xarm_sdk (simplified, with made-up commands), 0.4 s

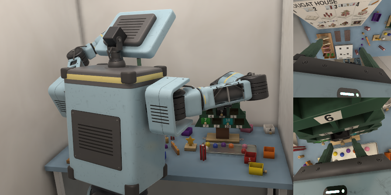R 569 -206 180, 49 16 -86, 31 -95 0, 56. L 480 297 415, 0 0 -100, 0 -100 0, 110. Base. Camera -937 -793 765, 78 55 -28, 55 -83 -8
right.set_servo_cartesian([569.0, -206.3, 179.7, -179.9, -31.2, 17.9])
right.set_gripper_position(436)
left.set_servo_cartesian([479.7, 296.6, 414.9, 179.9, 0.0, 0.1])
left.set_gripper_position(850)
base.move(0.0, 0.0, 0.0)

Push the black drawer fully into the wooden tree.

right.set_servo_cartesian([566.2, -208.6, 179.3, -180.0, -31.9, 18.1])
left.set_servo_cartesian([479.9, 296.5, 414.8, 180.0, 0.0, 0.1])
base.move(0.2, 0.0, 0.0)
